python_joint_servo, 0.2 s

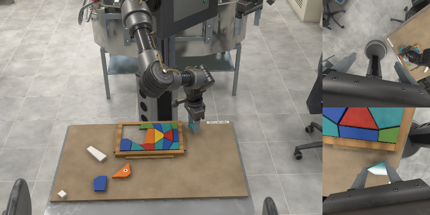R joints 65 29 -108 114 -71 -31 104, 355 -195 47, 0 0 -100, -93 36 0, 52. L joints 135 12 -110 126 -56 29 -154, 379 79 437, 0 0 -100, 0 -100 0, 110. Torso joints 936. Base. Camera 1272 -1156 1172, -60 51 -61, 66 75 -2
right.servo_j([1.140, 0.509, -1.878, 1.982, -1.233, -0.549, 1.810])
right.gripper.move(0.052)
left.servo_j([2.348, 0.202, -1.917, 2.201, -0.969, 0.512, -2.688])
left.gripper.move(0.110)
torso.move(0.936)
base.move(0.000, 0.000, 0.000)

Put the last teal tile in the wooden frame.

right.servo_j([1.202, 0.547, -1.936, 2.101, -1.233, -0.550, 1.917])
right.gripper.move(0.043)
left.servo_j([2.351, 0.202, -1.915, 2.200, -0.969, 0.517, -2.688])
torso.move(0.934)
